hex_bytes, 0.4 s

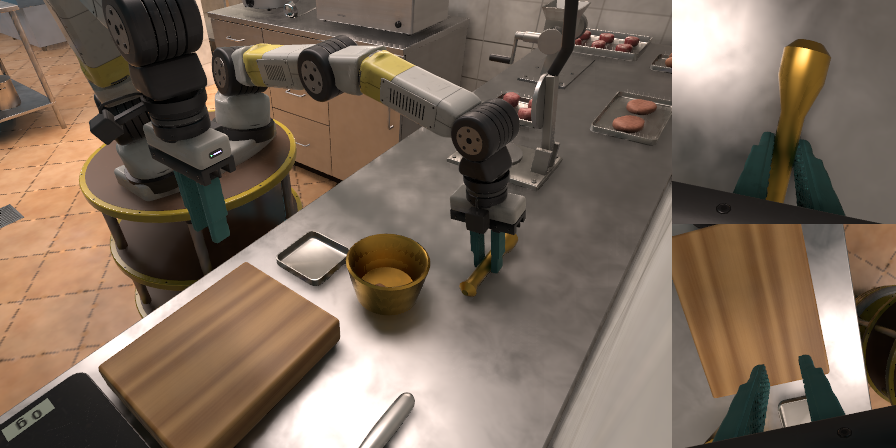R -188 367 479, 0 100 0, -77 0 64, 31. L 252 558 593, 17 98 -3, 76 -15 -64, 21. Camera 578, -3 61 79, 100 4 0

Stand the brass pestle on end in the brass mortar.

800800800800800800B818007ED7F3800800800FFB
